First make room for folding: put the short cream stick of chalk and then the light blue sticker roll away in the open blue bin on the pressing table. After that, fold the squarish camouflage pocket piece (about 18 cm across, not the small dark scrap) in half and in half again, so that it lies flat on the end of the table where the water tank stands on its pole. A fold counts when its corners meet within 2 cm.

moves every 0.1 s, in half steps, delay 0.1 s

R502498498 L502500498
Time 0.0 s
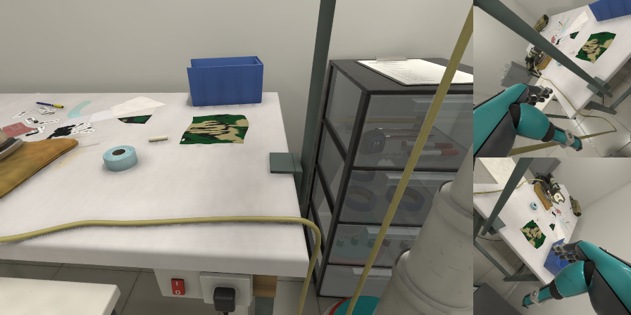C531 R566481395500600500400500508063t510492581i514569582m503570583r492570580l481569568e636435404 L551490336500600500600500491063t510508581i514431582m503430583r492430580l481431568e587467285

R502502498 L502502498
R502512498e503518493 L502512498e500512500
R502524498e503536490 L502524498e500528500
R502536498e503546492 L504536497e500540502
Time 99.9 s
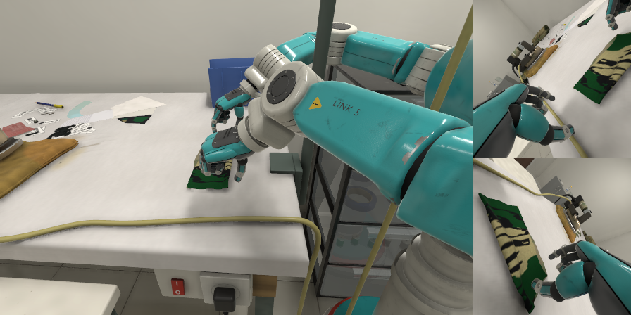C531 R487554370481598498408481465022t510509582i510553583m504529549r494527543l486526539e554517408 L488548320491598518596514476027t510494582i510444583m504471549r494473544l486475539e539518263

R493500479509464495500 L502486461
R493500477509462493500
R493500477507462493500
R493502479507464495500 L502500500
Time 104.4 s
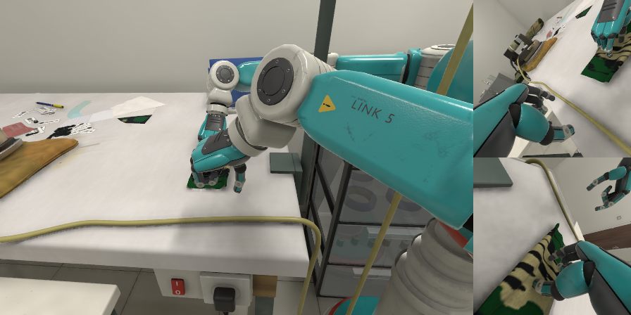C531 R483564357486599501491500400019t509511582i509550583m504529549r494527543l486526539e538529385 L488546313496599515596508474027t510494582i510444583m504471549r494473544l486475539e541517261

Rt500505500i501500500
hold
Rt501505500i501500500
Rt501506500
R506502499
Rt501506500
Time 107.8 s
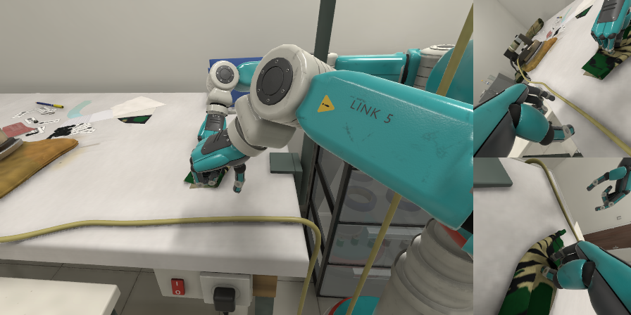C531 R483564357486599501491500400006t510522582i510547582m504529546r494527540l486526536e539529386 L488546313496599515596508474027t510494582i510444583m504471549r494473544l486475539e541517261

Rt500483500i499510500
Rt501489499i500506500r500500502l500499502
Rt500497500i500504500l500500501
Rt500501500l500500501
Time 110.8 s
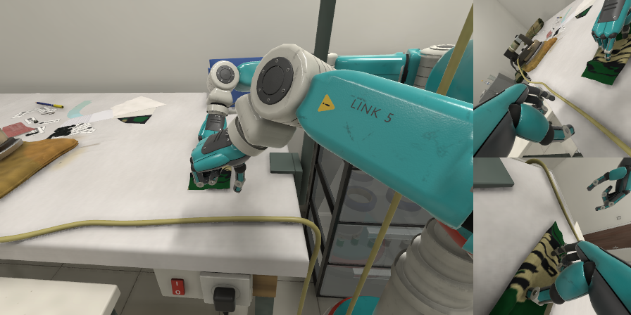C531 R483564357486599501491500400039t510498582i510564582m504529549r494527543l486526539e539529386 L488546313496599515596508474027t510494582i510444583m504471549r494473544l486475539e541517261

hold
R507504503t500493499i500504500
Ri499498501
R505502505i500496501
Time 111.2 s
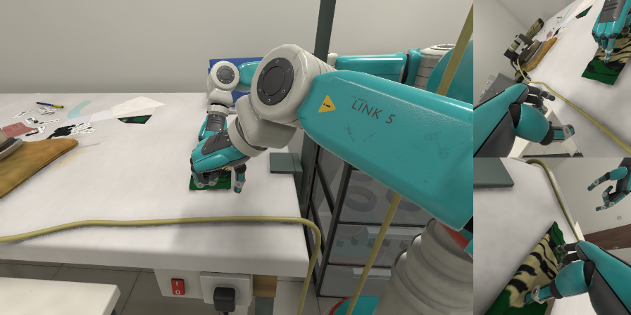C531 R483565357486599502491501400045t509495582i510570582m504529549r494527543l486526539e539529386 L488546313496599515596508474027t510494582i510444583m504471549r494473544l486475539e541517261

Rt501501500i500496501
R507504503t501510502i500491502m500500499r500500499l500500499
Rt500513502i500489503m500500498r500500498l500500498
Rt501511501i500492502
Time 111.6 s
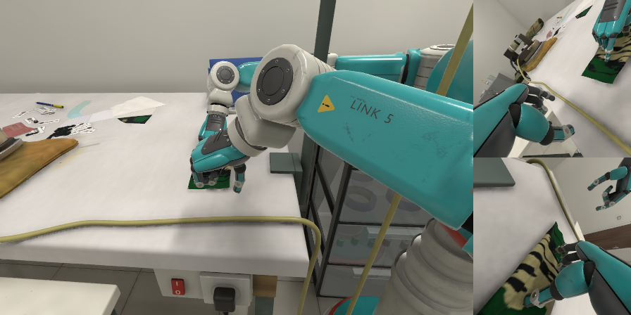C531 R483565358486599502491500400041t508496582i509567583m504529548r494527542l486526538e539529386 L488546313496599515596508474027t510494582i510444583m504471549r494473544l486475539e541517261

Rt501508501i500494501m500500498r500500498
Rt502507501i501493502m500500498r500500498l500501499
R504504501t502504501i501496501m500500498
Rt502502501i501498501
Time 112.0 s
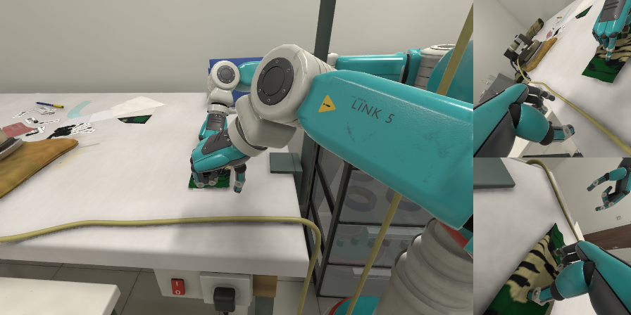C531 R483564357486599501491500400038t509499582i509565583m504529545r494527540l486527537e539529386 L488546313496599515596508474027t510494582i510444583m504471549r494473544l486475539e541517261

R505504505t501501500i501499500m500500501l501500500
R506506511r500500501l501499501
R506506513t501503500i501497500
R506506515t501500500i500499500
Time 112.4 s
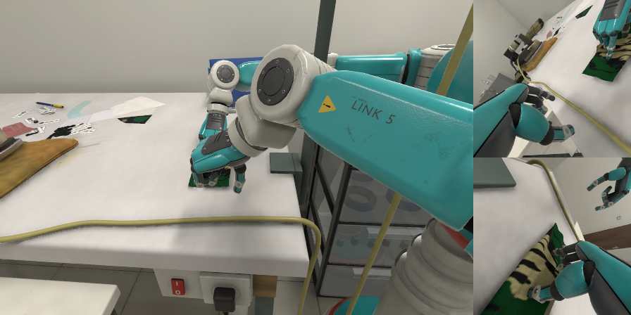C531 R483564359486599502491500400034t509503583i510564583m504529546r494527541l486526537e539529387 L488546313496599516596508474027t510494582i510444583m504471549r494473544l486475539e541517261

R506504513
R505500509
R506492499t501497500m500500501r500500501
R505480491t501499500l500500501
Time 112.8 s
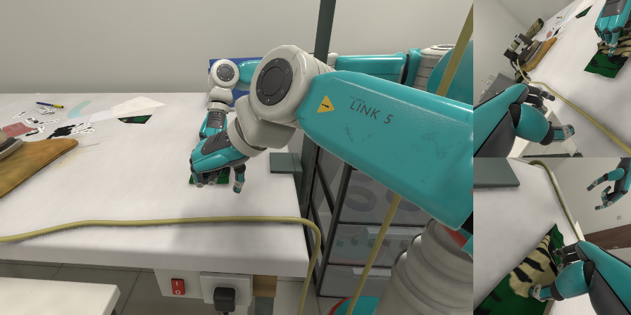C531 R483564360486599502491500400034t510501583i510562584m504529547r494527541l486526537e539529387 L488546313496599515596508474027t510494582i510444583m504471549r494473544l486475539e541517261

R505478479501500504500t500506500i500495500
R503482467503500508500t500508500i500494500m500500498r500500498l500500499
R500488460504500512500t500499500i500506499m500500502r500500501l500500501
R499494454502500512500t500501499i500500498r500500502
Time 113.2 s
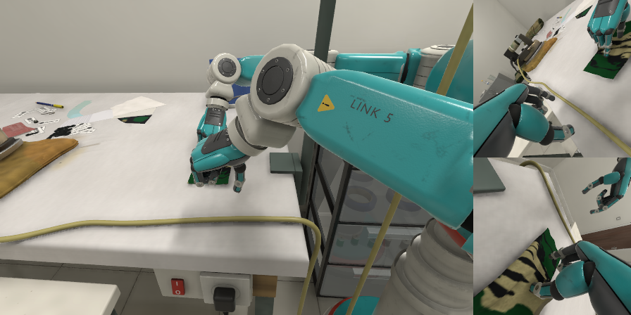C531 R482560352480598503491502400029t510505583i510559584m504529547r494527542l486526538e539527386 L488546313496599515596508474027t510494582i510444583m504471549r494473544l486475539e541517261

R501498453502498512500t500501499
R502498455504498512500t500502500i500495499l500500501
R501502464503500510500t500504500i500501500
R502508471t501511499i501494500m500500498r500500499l500500499
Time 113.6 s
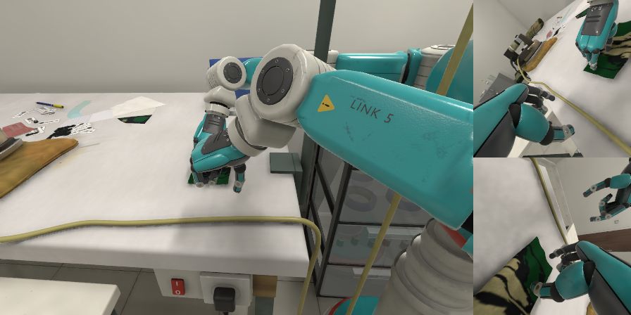C531 R481560344474596505491503400025t510507582i510556583m504529549r494527543l486526539e538527383 L488546313496599515596508474027t510494582i510444583m504471549r494473544l486475539e541517261

R503514481t500501500i500499500m499500500r499500500l500499500
R502516488t500505499i500492499m500500499r500500499l500500499
R503510493t500495500i500501499m500500501r500500501l500500501
Rt500496500i500502500
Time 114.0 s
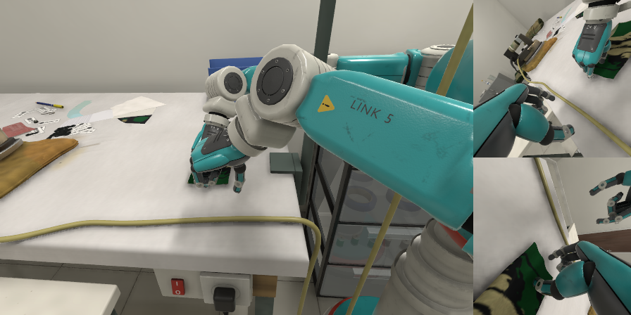C531 R481563341473596505491503400017t510512582i510550583m504529548r494527543l486526539e537528380 L488546313496599515596508474027t510494582i510444583m504471549r494473544l486475539e541517261

R506500501
hold
Rt500501500i500498500
R507484509496500501500t500507500i500494500r500500499l500500499
R509470521494500499500t500501500i500498500r499500500
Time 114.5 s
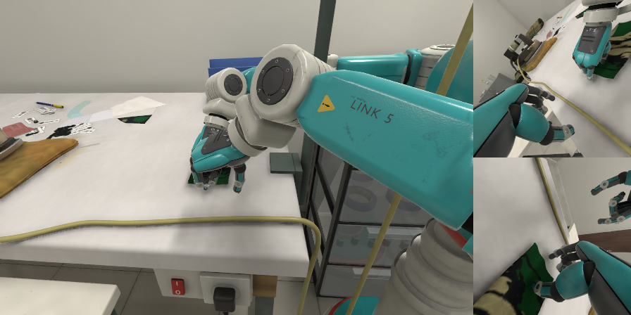C531 R481563341473596505491503400023t510509582i510553583m504529549r494527544l486526540e537528381 L488546313496599515596508474027t510494582i510444583m504471549r494473544l486475539e541517261

R514468538494500499500
R516476552
R517488560l500500501
R515498560
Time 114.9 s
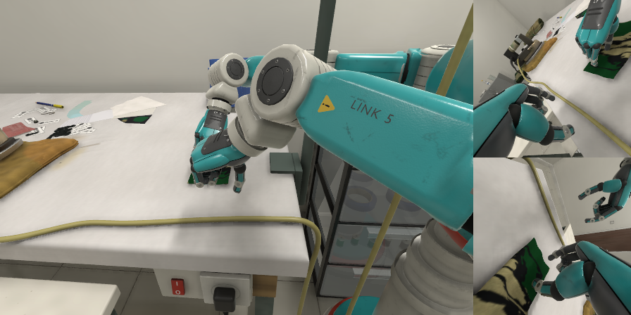C531 R483557350474596502491499400021t510510582i510552583m504529549r493526544l486526539e540527390 L488546313496599515596508474027t510494582i510444583m504471549r494473544l486475539e541517261

R513508549
R511516533
R511522519e503508510
R507524509e503506504
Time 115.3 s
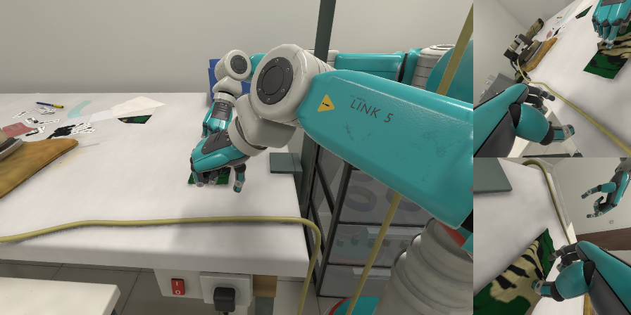C531 R485560359474596502491499400021t510509582i510552583m504529549r493527544l485526540e543529395 L488546313496599515596508474027t510494582i510444583m504471549r494473544l486475539e541518261

R507516503
hold
hold
hold
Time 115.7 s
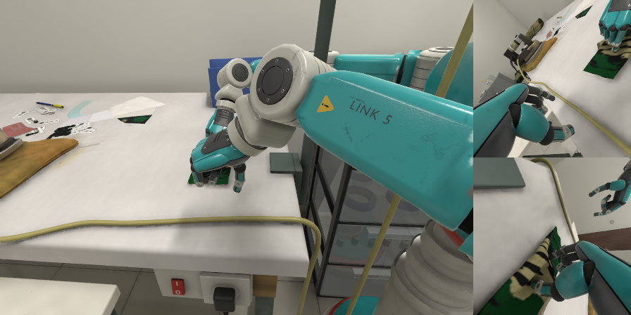C531 R485563360474596502491499400021t510509582i510552583m504529549r493527544l485526540e543529396 L488546313496599515596508474027t510494582i510444583m504471549r494473544l486475539e541518261

hold
hold
R502498500
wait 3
R504502499
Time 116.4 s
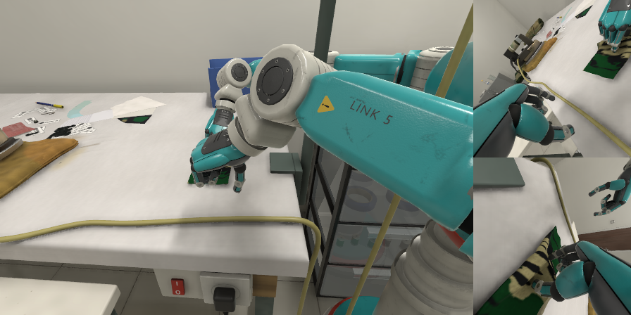C531 R485563360474596502491499400021t510509582i510552583m504529549r493527544l485526540e543529395 L488546313496599515596508474027t510494582i510444583m504471549r494473544l486475539e541518261

R502506498
R502508498
R504506497
R506504499
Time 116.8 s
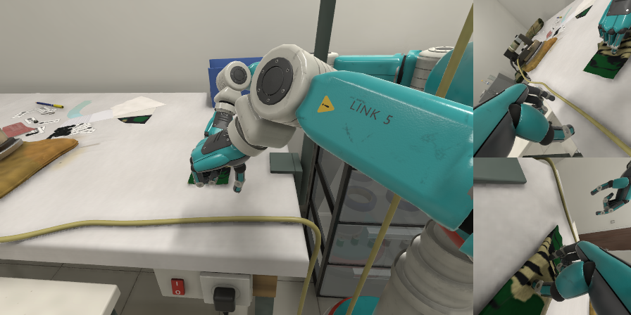C531 R484564359474596502491499400021t510509582i510552583m504529549r493527544l485526540e542530395 L488546313496599515596508474027t510494582i510444583m504471549r494473544l486475539e541518261

R504504499i500501500
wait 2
Rt501505500i501495500r501500500
R504506499
Ri500495500
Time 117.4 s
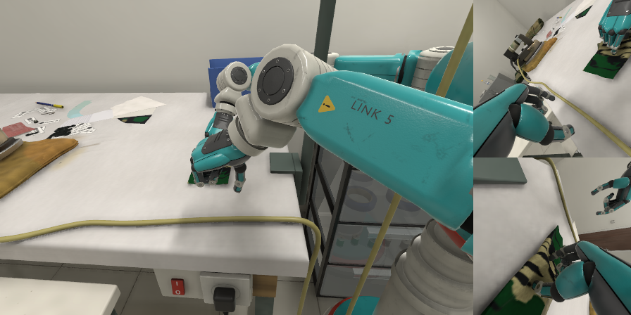C531 R484564359473596502491499400020t509509582i509550583m504529549r494527544l486526540e542530395 L488546313496599515596508474027t510494582i510444583m504471549r494473544l486475539e541518261

R504506501t501505500i501494500
Rt501505500i501494500
Rt501502500i501493500
Rt501499500i501492499
Ri501492499
Ri501491499
hold
R503504504
hold
Ri501491499
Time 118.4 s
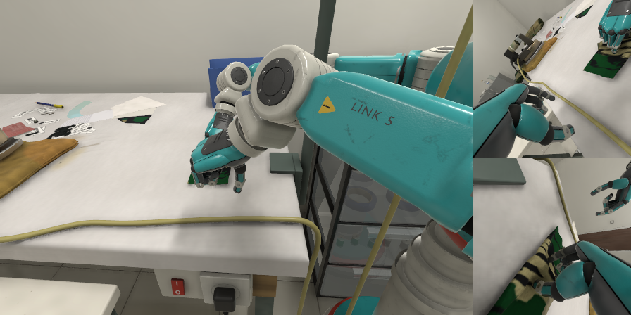C531 R484564359474596501491499400018t509510582i509547584m504529549r494527544l486526540e542530395 L488546313496599515596508474027t510494582i510444583m504471549r494473544l486475539e541518261

hold
Ri501491499
Ri501491499
Ri501490499
hold
R505504503i502488499
Ri502488498
Ri502487498
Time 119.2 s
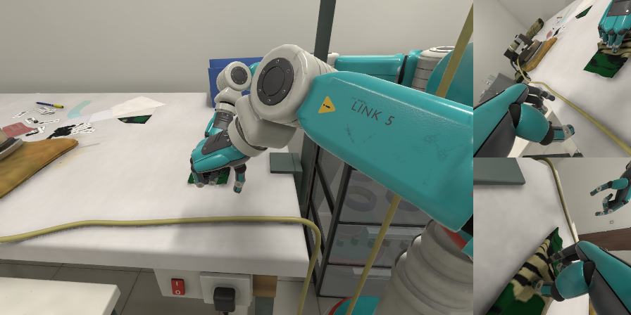C531 R484564359473596501491499400017t509510582i509544585m504529549r494527544l486526540e542530395 L488546313496599515596508474027t510494582i510444583m504471549r494473544l486475539e541518261

Ri502487497
hold
Ri502490497
hold
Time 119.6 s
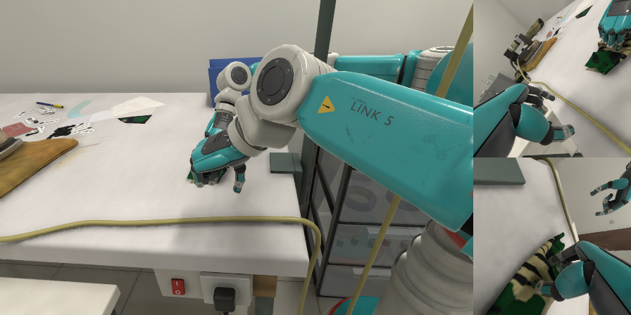C531 R484564359474596501491499400013t509510582i511536583m504529549r494527544l486526540e542530395 L488546313496599515596508474027t510494582i510444583m504471549r494473544l486475539e541518261

hold
R505502503
Rt501500500i500498500
hold
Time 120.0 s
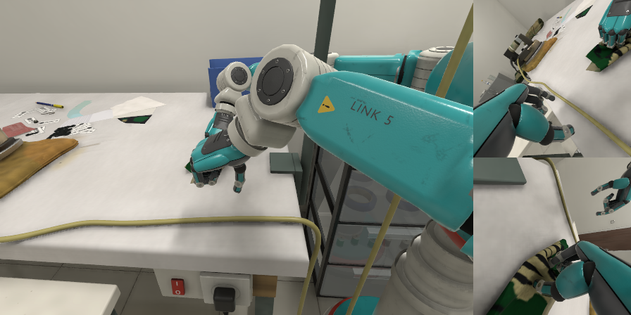C531 R485564359474596502491499400009t509511582i512531582m504529549r494527544l486526540e542530395 L488546313496599515596508474027t510494582i510444583m504471549r494473544l486475539e541518261

Rt501506500r500500499l500500499
Rt501512498i501494497m500500498r500500498l501500498
Rt501513498i501493497
Rt502511498i501493497m500500498r500500498l501500498
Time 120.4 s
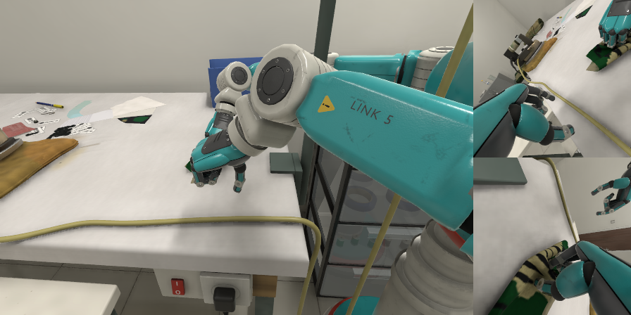C531 R484564359474596502491500400001t509518581i512527580m504529548r494527542l486526538e542530395 L488546313496599515596508474027t510494582i510444583m504471549r494473544l486475539e541518261

Rm500500498r500500498
Rt502510498i501493496m500500498l500500498
Rm500500498r500500498
Rt502510498
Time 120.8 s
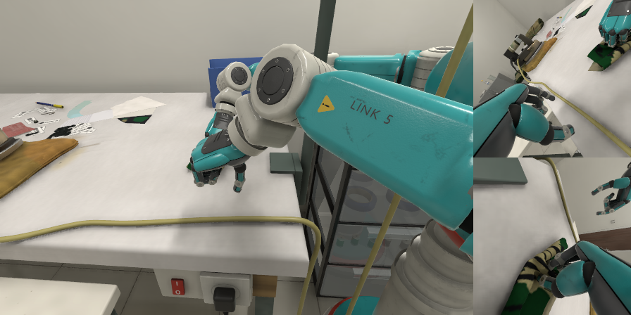C531 R485564359474596502491500400000t509518581i513527581m504529546r494527541l486526536e542530395 L488546313496599515596508474027t510494582i510444583m504471549r494473544l486475539e541518261

R504502501498500500500t502507499i500498499r499500500
Rt501502500i498508502m500500503r500500502l500500501
R502502502t501496501i497518502m500500504r500500503l500500503
R502502502t502498500i498516501
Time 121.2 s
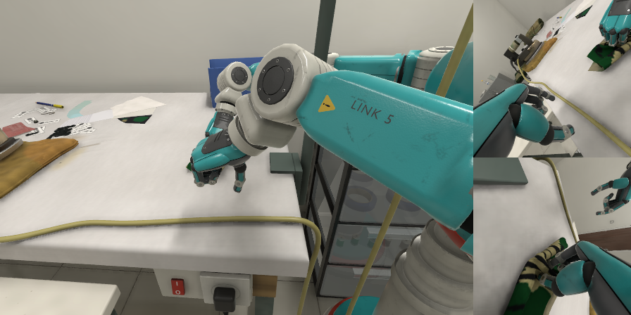C531 R485564360474596501491499400000t509520581i512531581m504529546r494526541l486526536e543530395 L488546313496599515596508474027t510494582i510444583m504471549r494473544l486475539e541518261

R504502501t501491501i498522500m500500502
R505502503t502492501i499515500r500500501l500500501
Rt502485501i500518499
R505502503t502485500i500510499
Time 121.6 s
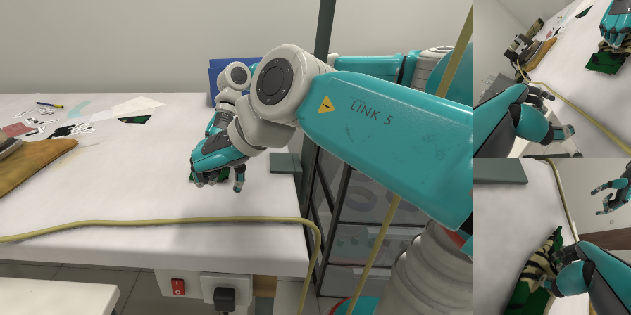C531 R485564360474596501491499400013t509518581i510552582m504529549r494526543l486526539e543530395 L488546313496599515596508474027t510494582i510444583m504471549r494473544l486475539e541518261

Rt502484500i500501501
Rt503487499i500495501
Rt502496500i500495501
Rt502509500i501492500m500500499
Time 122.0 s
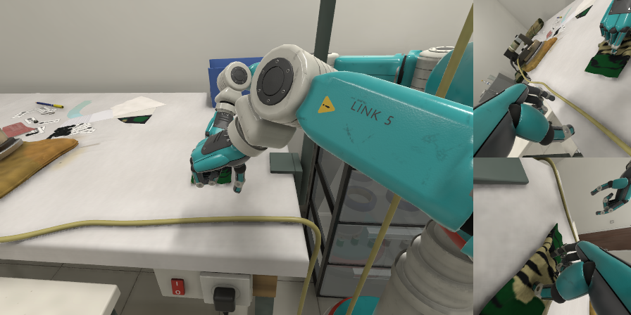C531 R485564360474596501491499400028t509505581i510556582m504529549r494526543l486526539e543530395 L488546313496599515596508474027t510494582i510444583m504471549r494473544l486475539e541518261

Rt502514500i501490500m500500498r500500498l500500498
hold
Rt502511499i501493499m500500498l501500498
Rm500500498r500500498l501500498
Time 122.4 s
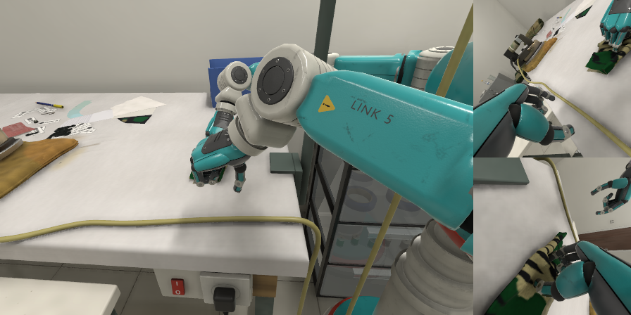C531 R485564360474596501491499400015t509514581i510549583m504529547r494526541l486526537e543530395 L488546313496599515596508474027t510494582i510444583m504471549r494473544l486475539e541518261

Rt501504500i500497500m500500498
Rt501502500i500500501r500501499l500501499
Rt501501501l500501500
Rm500500501r500500501l500500501
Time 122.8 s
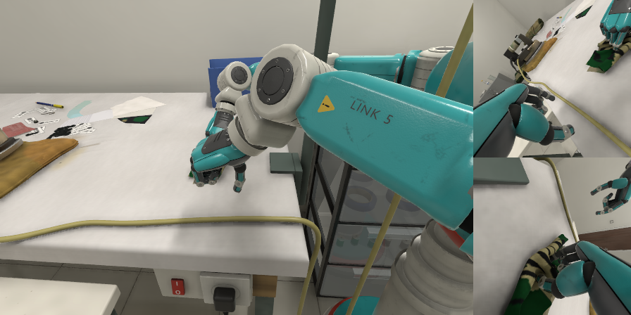C531 R485564360474596501491499400011t509517581i510547582m504529546r494527541l486526537e543530396 L488546313496599515596508474027t510494582i510444583m504471549r494473544l486475539e541518261

Rt501499500i500502500
Rt501497500m500500502l500499502
Rt501488500i500511500m500500503r500500501
Rt501486501i500512501
Rt502485500i500513500r500500501l500500501
R504502499t502487500i500510500r500500501
Rt502489499l500500501
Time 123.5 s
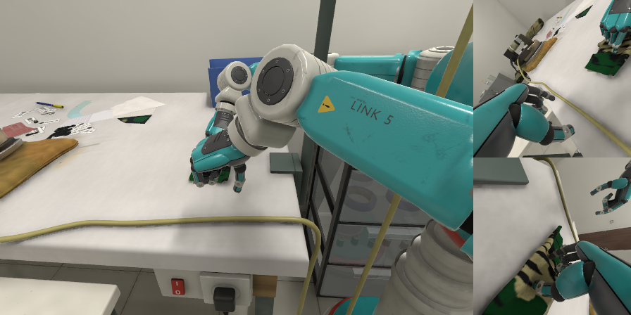C531 R485564360474596501491499400029t508506582i510559583m504529549r494527542l486525538e543530395 L488546313496599515596508474027t510494582i510444583m504471549r494473544l486475539e541518261

Rt503489499i500506499r500500501
Rt503491499r499500501
R504502499t503490499i500506499
Rt503493500i500503500
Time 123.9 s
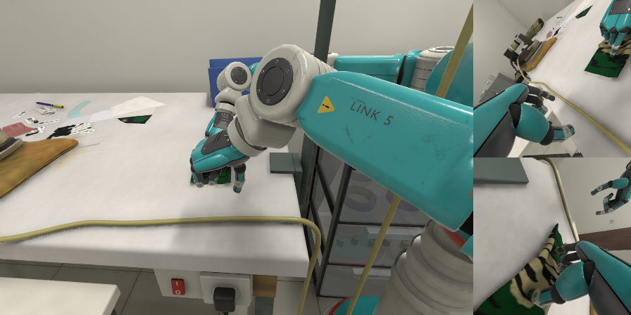C531 R485565360474596501491499400039t509497581i510565582m504529549r494526543l486525539e543530395 L488546313496599515596508474027t510494582i510444583m504471549r494473544l486475539e541518261

Ri500499501
R504502501t503498500i500496501
R504504501t502504501i500494501
Rt501512502i501489502m500500499r500500499l500501499
Rt501513502i501489502m500500498r500500498l501500498
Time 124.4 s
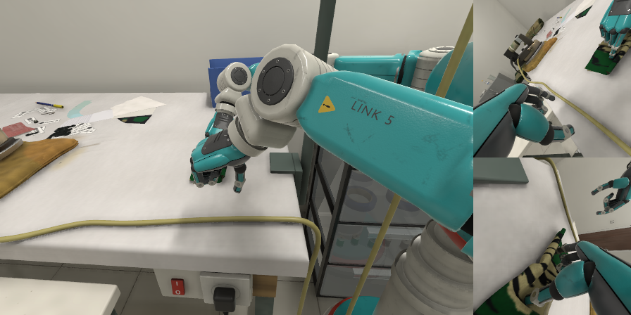C531 R485565360474596501491499400043t509494581i509565582m504529549r493526543l486525539e543530395 L488546313496599515596508474027t510494582i510444583m504471549r494473544l486475539e541518261

hold
Ri501491501m500500498r500500498l501500498
Rt502509501m500500498r500500498
Rm500500498l500500498
Rm500500498r500500498
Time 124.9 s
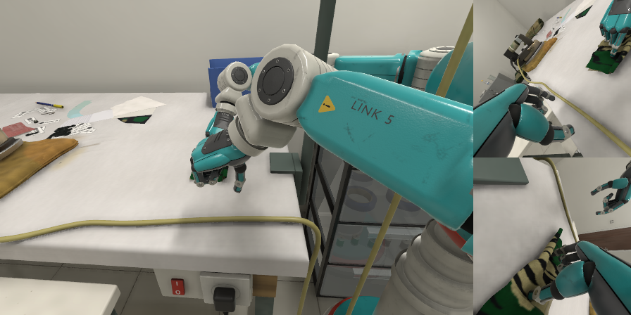C531 R485564360474596501491499400035t508500582i509560583m504529545r493526539l486526536e543530395 L488546313496599515596508474027t510494582i510444583m504471549r494473544l486475539e541518261

Rt502508501i501493500m500500498l500500499
R502504498m500500498r500501499l500501499
hold
R504506497t502509500i501494500
R504506497i501494500r500501499
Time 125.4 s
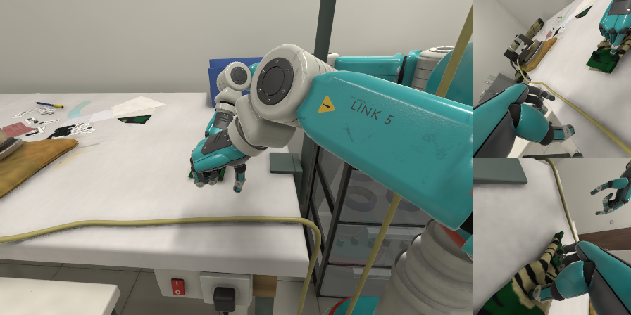C531 R484564359473596501491499400033t507501583i509557583m504529543r493527538l486527535e542530395 L488546313496599515596508474027t510494582i510444583m504471549r494473544l486475539e541518261

R504504497i501494500
R504500499t503509500i501493500
R504498499t503506500i501495500
R504494499m500500501r500500501
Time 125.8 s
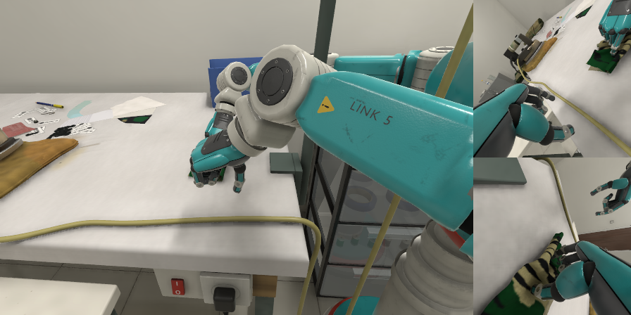C531 R484564359474596501491499400024t508507582i510553583m504529543r493528538l486527535e542530395 L488546313496599515596508474027t510494582i510444583m504471549r494473544l486475539e541518261

Rt502504500i501497500l500500501
Ri500497500m500500502r500499502l500500502
Rt500503500m500500502r500499502
Rt500492500i500510500m500500505r500499504l500499503
